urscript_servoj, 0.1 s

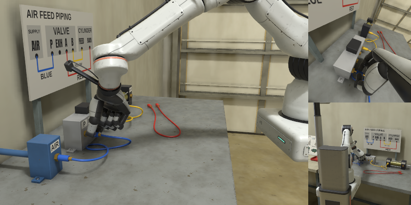R joints -14 46 79 -58 73 125, 756 35 891, 33 6 -94, -24 -96 -15, 0, tips 25 52 154, 27 80 156, 9 64 89, -14 61 80, -31 59 72. Torso joints 543. Camera 588 891 1232, -2 -97 -26, -100 2 1
servoj([-0.2394, 0.7965, 1.3783, -1.0146, 1.2682, 2.1797])
rq_move(255)
set_thumb([0.025, 0.052, 0.154])
set_index([0.027, 0.080, 0.156])
set_middle([0.009, 0.064, 0.089])
set_ring([-0.014, 0.061, 0.080])
set_little([-0.031, 0.059, 0.072])
set_torso([0.543])

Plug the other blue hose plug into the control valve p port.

servoj([-0.2378, 0.8148, 1.3492, -1.0270, 1.2769, 2.1696])
rq_move(254)
set_thumb([0.028, 0.067, 0.147])
set_index([0.029, 0.065, 0.147])
set_ring([-0.015, 0.061, 0.080])
set_little([-0.030, 0.059, 0.072])
